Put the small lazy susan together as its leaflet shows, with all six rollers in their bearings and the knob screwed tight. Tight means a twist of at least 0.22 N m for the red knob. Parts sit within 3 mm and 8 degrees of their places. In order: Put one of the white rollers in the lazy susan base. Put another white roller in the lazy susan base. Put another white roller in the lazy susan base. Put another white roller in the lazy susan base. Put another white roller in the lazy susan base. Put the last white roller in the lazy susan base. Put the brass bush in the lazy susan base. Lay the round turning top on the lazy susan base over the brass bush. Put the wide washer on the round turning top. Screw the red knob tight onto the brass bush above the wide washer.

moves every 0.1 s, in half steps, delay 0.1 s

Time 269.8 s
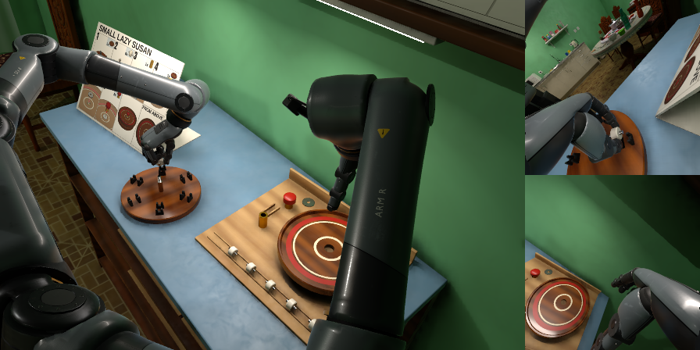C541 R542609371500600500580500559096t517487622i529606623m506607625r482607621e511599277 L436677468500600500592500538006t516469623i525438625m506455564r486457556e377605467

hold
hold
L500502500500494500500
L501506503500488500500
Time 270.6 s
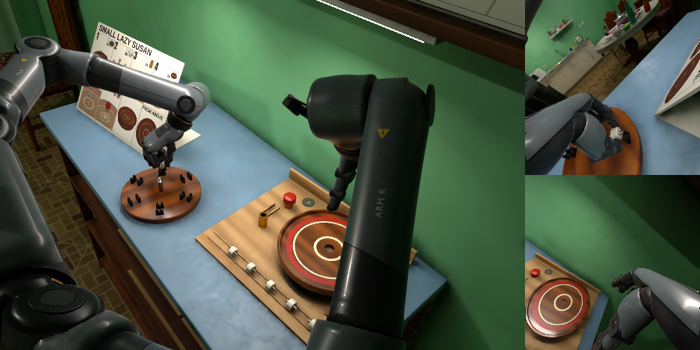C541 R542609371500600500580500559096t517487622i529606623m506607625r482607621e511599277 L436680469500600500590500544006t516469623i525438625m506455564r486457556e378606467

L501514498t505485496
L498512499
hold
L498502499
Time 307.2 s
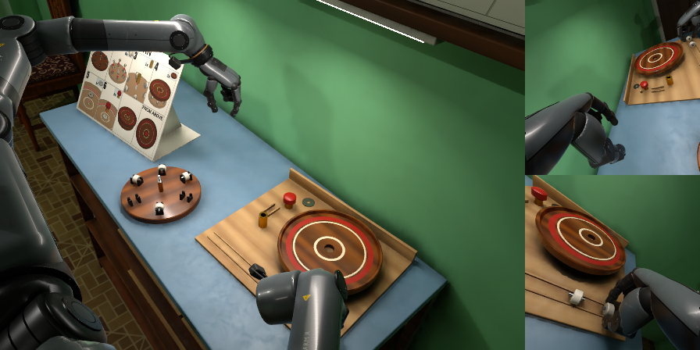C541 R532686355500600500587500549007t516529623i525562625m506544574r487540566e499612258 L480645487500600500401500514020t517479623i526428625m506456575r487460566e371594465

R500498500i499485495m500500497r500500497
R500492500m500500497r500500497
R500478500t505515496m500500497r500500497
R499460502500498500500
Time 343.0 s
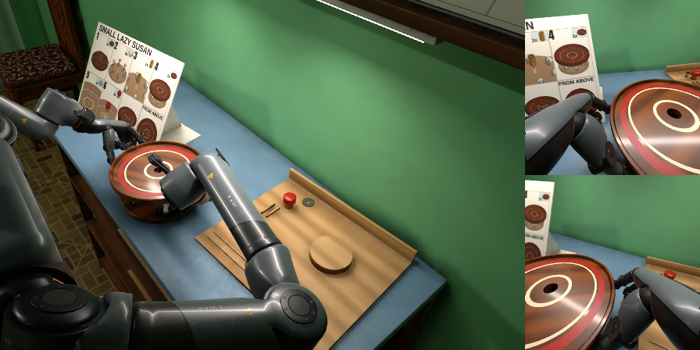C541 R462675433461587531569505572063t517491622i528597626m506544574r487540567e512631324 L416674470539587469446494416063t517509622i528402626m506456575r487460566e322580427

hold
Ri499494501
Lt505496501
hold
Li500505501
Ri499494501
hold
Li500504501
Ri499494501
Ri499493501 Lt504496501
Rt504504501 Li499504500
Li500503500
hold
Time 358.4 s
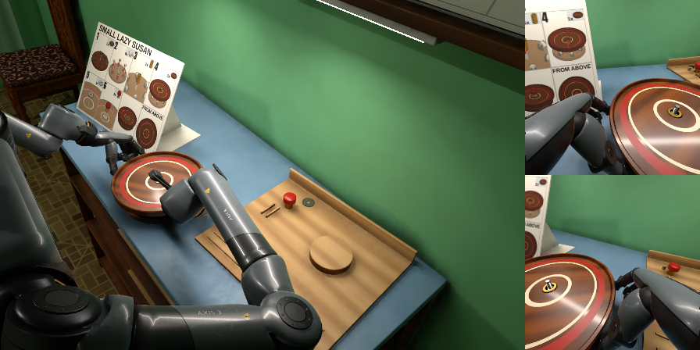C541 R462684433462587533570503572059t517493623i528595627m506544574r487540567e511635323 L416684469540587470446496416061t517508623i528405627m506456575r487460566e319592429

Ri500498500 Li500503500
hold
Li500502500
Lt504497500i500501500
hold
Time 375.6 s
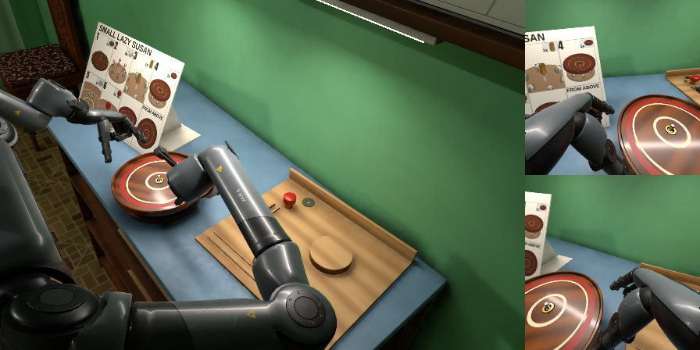C541 R469668431463587532569503572062t517492623i528598626m506544574r487540567e514625320 L414668471540586469446496416069t517513622i529399625m506456575r487460566e322575423

R594498519490500486500t500509494i500492493
R595500517491500485500t500512487i499489487
R595500517489500484500t500512485i499489485
R598498521488500485500t500506495i500498499
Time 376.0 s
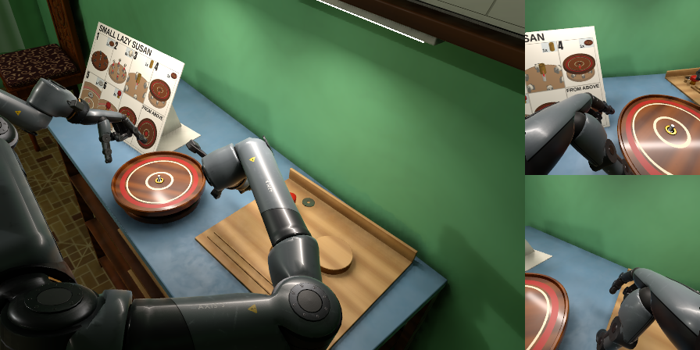C541 R488668435471592525570502572039t517508618i527583619m506544574r487540567e515620320 L414669471540586469446495416069t517513622i529399625m506456575r487460566e322575423

R598498524488500485500t501504500i500497500m500500499r500500498
R598498524491500485500t501502498i500497497m500500501r500499500
R596496520491500485500t500501499i500498498m500499500r500500499
R596496520489500484500t500504499i500497499m500500497r500500498
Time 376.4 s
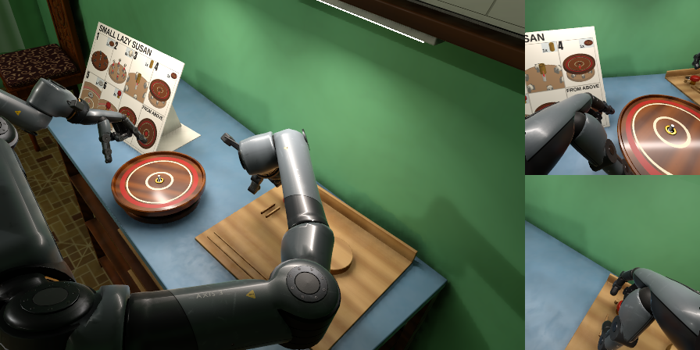C541 R510668440482597517569501572028t518516611i527577613m506544574r487540566e515617325 L414668471540586469446496416069t517513622i529399625m506456575r487460566e322575423

R595502522489500484500t499499498i500501498m500500501r500500501
R591516521491500485500t500498500i500501500m500500501r500500501
R572542517491500485500t500501499i500499499m500500499r500501500
R549566512491500485500t500499499i500501499m500500501r500500501
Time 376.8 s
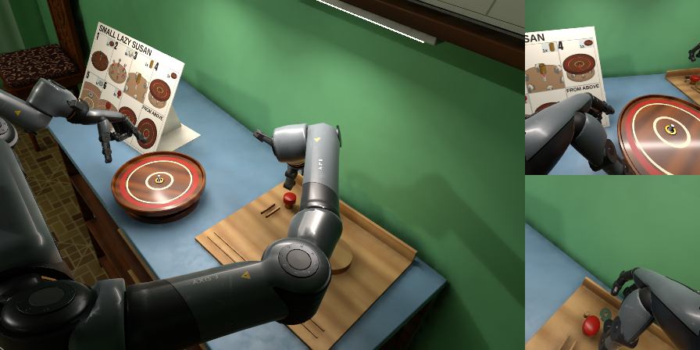C541 R531669444492599508569499572027t517517609i527576611m506544575r487540566e512615333 L414668471540586470446496416069t517513622i529399625m506456575r487460566e322575423

R526568507494500487500t500499500i500500499m500500501r500500501
R508558503495502490500t500505498i500496497m500500499r500500498
R499540502t500501499i500501500m500501500r500500501e491518506
R498526499499500497500t500499499i500501500m500500501r500500501e496518500
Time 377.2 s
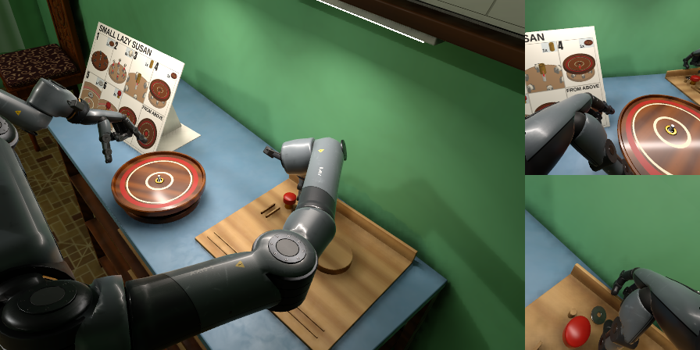C541 R539683445502600502569497572023t517519608i526574608m506544574r487540565e509620339 L414668471540586469446496416069t517513622i529399625m506456575r487460566e322575423

Rt500497500m500500501
Ri500503502
R500516500i500503502
hold
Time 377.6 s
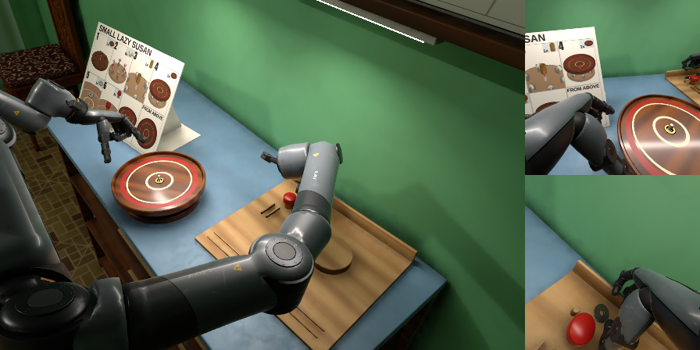C541 R538683445503600503569495572026t517517608i527574608m506544575r487540567e509621339 L414668471540586470446496416069t517513622i529399625m506456575r487460566e322575423

Ri500504502
hold
Ri500505503
hold
hold
hold
Ri500505503
Ri500506503
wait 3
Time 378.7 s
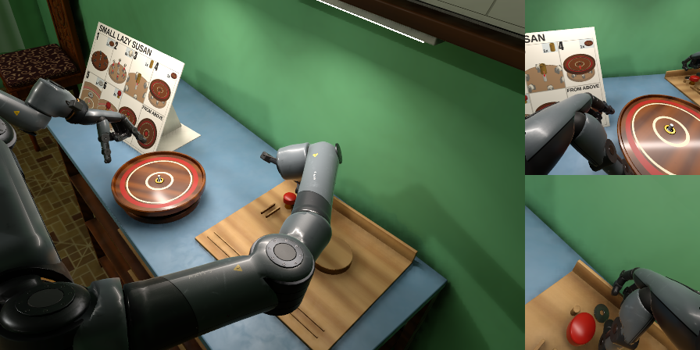C541 R538683445503600504569495572026t517517608i527575609m506544575r487540567e509621338 L414668471540586470446496416069t517513622i529399625m506456575r487460566e322575423

hold
Ri500507503
hold
hold
hold
hold
Ri501507503
hold
Ri501508503
hold
hold
hold
hold
hold
hold
hold
Ri501508503
hold
hold
hold
hold
Ri501509503
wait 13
R502522504
R501528506
R501536506
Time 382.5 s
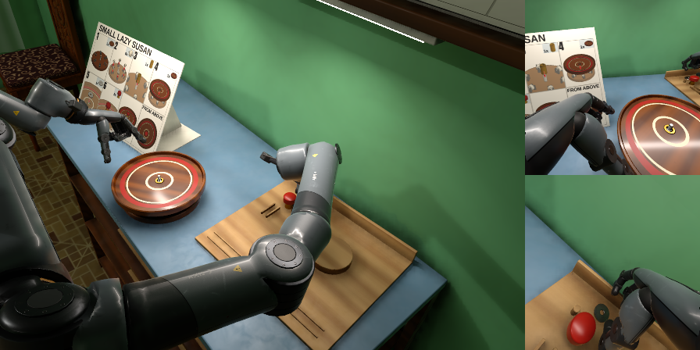C541 R538683445504600504569494572026t517517608i527575609m506544575r487540567e509621338 L414668471540586470446496416069t517513622i529399625m506456575r487460566e322575423

R500546504
R500554504
R499560502i501511505
R499564502
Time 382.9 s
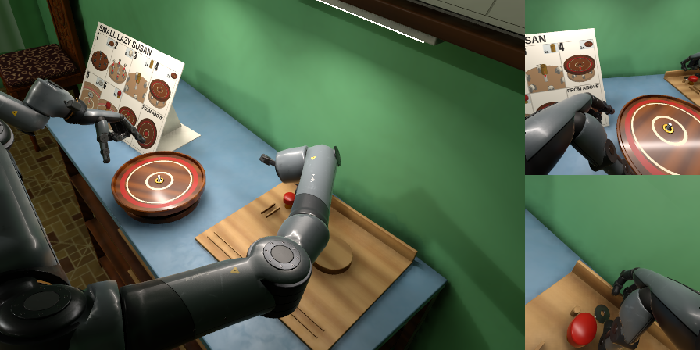C541 R538684445505600508569491572026t517517608i527575606m506544575r487540567e509622338 L413668470540586470445496416069t517513622i529399625m506456575r487460566e322575423

R500566504 L508506510
R500566504i501512507
hold
Ri501512508 L509508513
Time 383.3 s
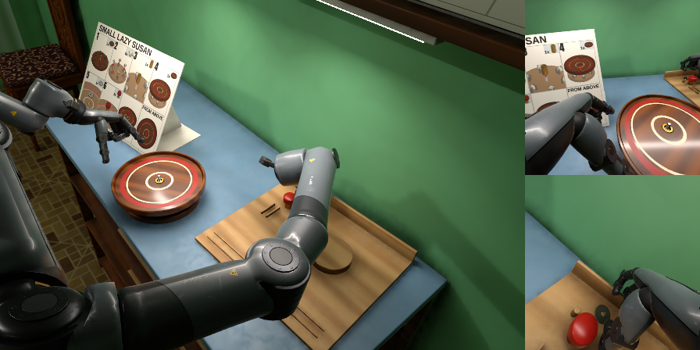C541 R539684446506599509569489571026t517517608i527574605m506544575r487540567e509622338 L413667470540586470445496416069t517513622i529399625m506456575r487460566e322575423

hold
Ri501512509
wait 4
R499566502 L511506512
hold
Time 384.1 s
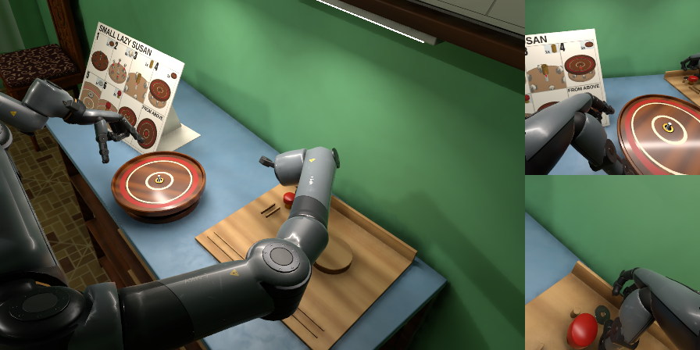C541 R539684446506599509569489571025t517517608i526573606m506544575r487540567e509622338 L413668470540586470445496416069t517513622i529399625m506456575r487460566e322575423

L510508511
hold
L510508511
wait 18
Ri501512509
hold
hold
Ri501513508
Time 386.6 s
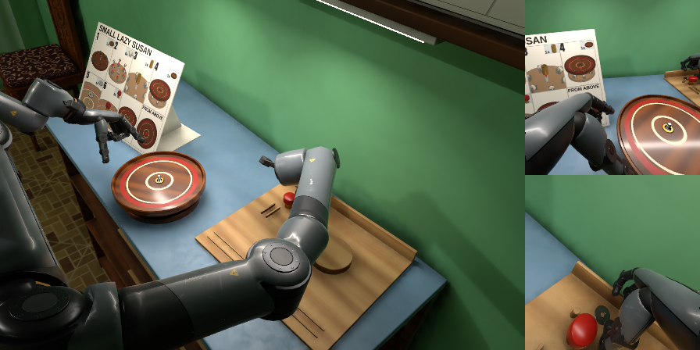C541 R539684446506599509569489571025t517517608i526573606m506544575r487540567e509622338 L413667470540586470445496416069t517513622i529399625m506456575r487460566e322575423

hold
hold
hold
hold
hold
hold
hold
Ri501514508
hold
hold
hold
hold
hold
hold
hold
hold
hold
hold
hold
Ri501514508
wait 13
R499554502
R499544502i501515508
R498534503i501514507
R498528503
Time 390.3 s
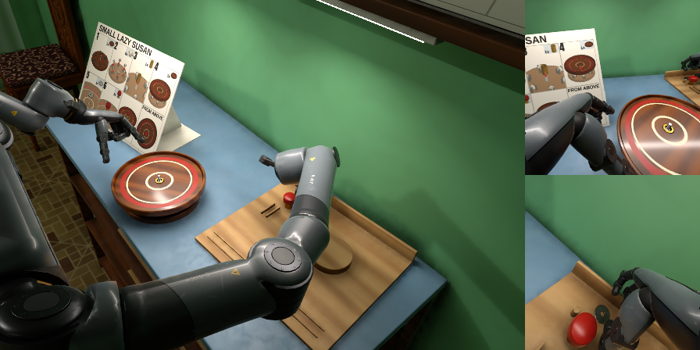C541 R538684445505600507569491572026t517517608i527575609m506544575r487540567e509622338 L413668470540586470446496416069t517513622i529399625m506456575r487460566e322575423

R500528504
hold
R500530504
hold
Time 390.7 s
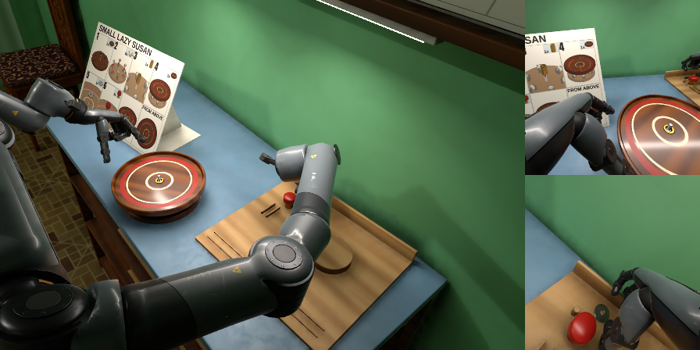C541 R538683445504600506569493572027t517517608i527576610m506544575r487540567e509621338 L413668470540586470446496416069t517513622i529399625m506456575r487460566e322575423

hold
hold
hold
Ri501513503
hold
hold
Ri501512503
hold
hold
Ri501512503
hold
hold
hold
hold
hold
hold
Ri501511503
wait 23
Ri501511504
hold
hold
hold
Ri501510504
hold
hold
hold
hold
hold
hold
hold
hold
hold
hold
hold
hold
hold
hold
hold
hold
Ri501511504
hold
hold
hold
R501534506
R500540507
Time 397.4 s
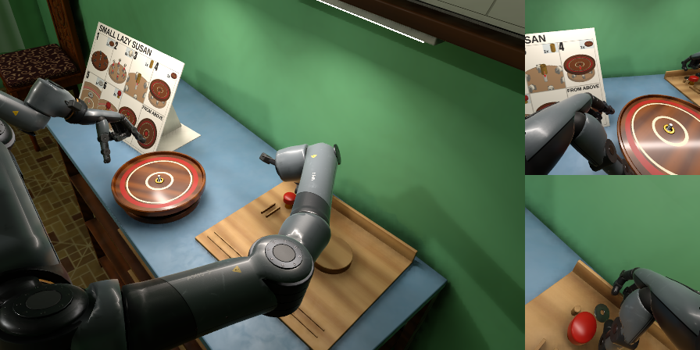C541 R538683445504600506569493572027t517517608i527576609m506544575r487540567e509621338 L414668470540586470445496416069t517513622i529399625m506456575r487460566e322575423

R500550507
R501558506
R501564503
R501570503
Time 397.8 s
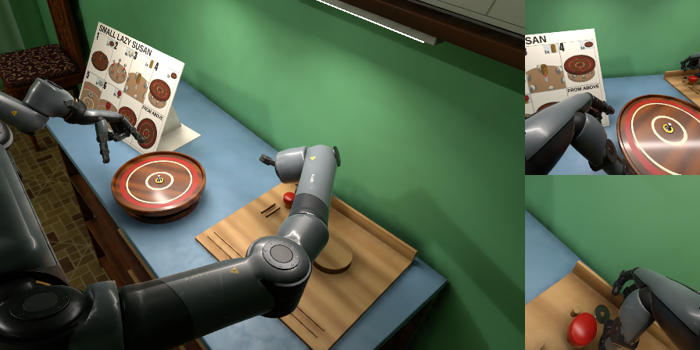C541 R539684446505600508569491572026t517517608i527574607m506544575r487540567e509622339 L413668470540586470445496416069t517513622i529399625m506456575r487460566e322575423

R501572503i501514506
R501572503
R510514511499500502500i501515508
hold
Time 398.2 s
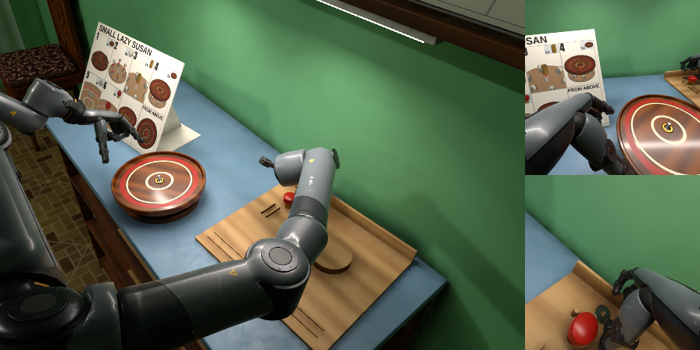C541 R538684446506599510569488571026t517517608i527575606m506544575r487540567e509622339 L413667470540586470445496416069t517513622i529399625m506456575r487460566e322575423

hold
Ri501507503
R499518497i500505502 L502500501
Ri500503501 L505504503
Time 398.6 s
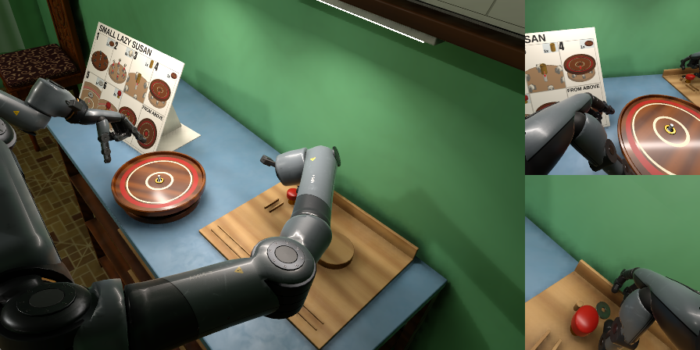C541 R539684447507599511569487571031t517516608i527584612m506544575r487540567e509622338 L413668471540586470446496416069t517513622i529399625m506456575r487460566e322575423

Ri500500501
R503518499i500499500
Ri500499500
Ri500498500
